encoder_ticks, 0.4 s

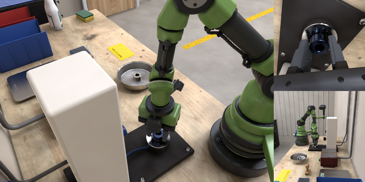R joints -8 42 133 -2 6 -71, 232 34 74, 0 0 -100, -98 20 0, 33. Camera 198 408 580, 17 -71 -69, -98 -20 -4
1954,2528,3556,2027,2116,1240,33

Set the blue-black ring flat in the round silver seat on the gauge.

1954,2556,3552,2031,2087,1250,23
